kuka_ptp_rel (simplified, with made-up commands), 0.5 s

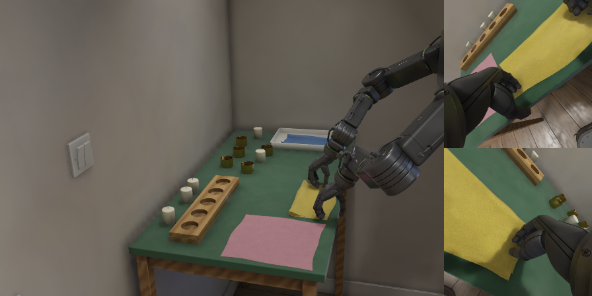R joints 58 33 -99 99 26 -66 87, 469 -86 14, -13 0 -99, 99 -1 -13, 11, tips 13 27 105, 17 50 105, 4 51 105, -10 53 102, -23 54 92. L joints 46 43 -91 114 17 -71 85, 406 120 17, -14 0 -99, -99 0 14, 42, tips 13 -11 104, 18 -66 105, 3 -66 105, -11 -68 102, -23 -69 92. Torso joints 864. Base. Camera 262 1504 749, 31 -88 -35, -95 -32 -5

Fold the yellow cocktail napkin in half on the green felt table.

R: PTP_REL {A1 0.11, A2 -0.13, A3 0.22, A4 -0.83, A5 0.43, A6 0.53, A7 -0.62}
R: GRIP(18.5)
R: SET_index({index_x 0.3, index_y 2.9, index_z 0.4})
R: SET_middle({middle_x -0.3, middle_y 2.9, middle_z 0.8})
L: PTP_REL {A1 0.09, A2 -0.07, A3 0.10, A4 -0.06, A5 0.18, A6 -0.06, A7 -0.13}
L: GRIP(44.0)
L: SET_index({index_x -1.6, index_y -1.6, index_z 0.0})
L: SET_middle({middle_x 1.1, middle_y -0.6, middle_z -0.1})
